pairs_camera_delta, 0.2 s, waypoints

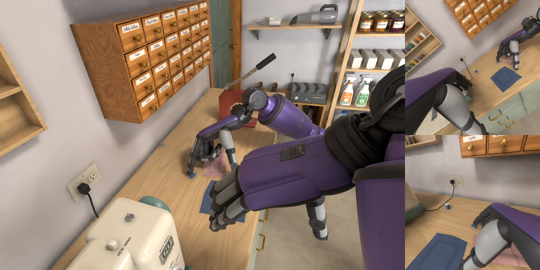R 34 144 902, -6 100 -4, -95 -5 29, 116, tips 26 -19 216, 27 171 220, 10 76 130, -17 70 116, -37 68 104. L 146 179 492, 8 83 56, 93 14 -35, 168, tips 26 19 216, 37 -182 218, 7 -183 219, -22 -184 213, -49 -181 180. Camera 1538, -8 -83 -56

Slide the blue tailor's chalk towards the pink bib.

R: position x=-1 y=-2 z=-2 rotation rx=-0.4 ry=+0.9 rz=-1.3 grip=-5 thumb thumb_x=+0 thumb_y=+7 thumb_z=+1 index index_x=-2 index_y=-4 index_z=+0 middle middle_x=+0 middle_y=+0 middle_z=+0 ring ring_x=+0 ring_y=+0 ring_z=+0 little little_x=+0 little_y=+0 little_z=+0 | L: position x=+0 y=+0 z=+0
